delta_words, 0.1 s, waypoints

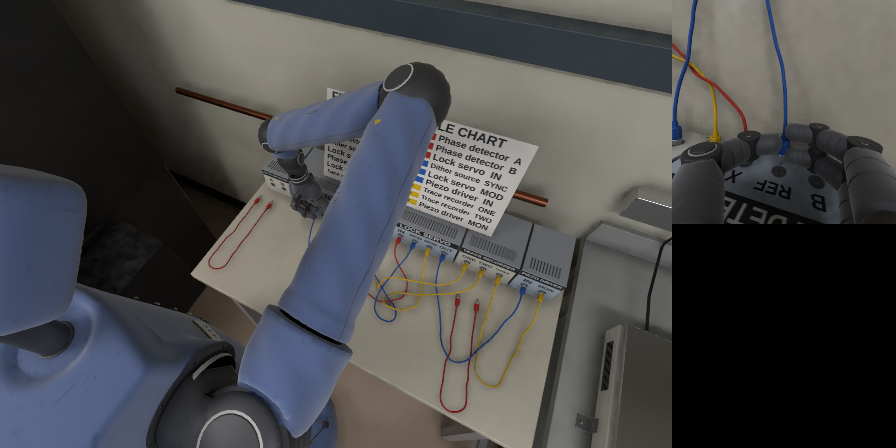R -126 964 665, 19 98 -8, -89 20 40, 3, tips 0 -14 158, 15 10 159, -15 13 160. Base. Camera 1001, -6 84 54, 100 7 0

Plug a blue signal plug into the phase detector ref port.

R right 4 up 2 away 8 tipaway 0 close 3t500515490i500489493m500486492 B500500500
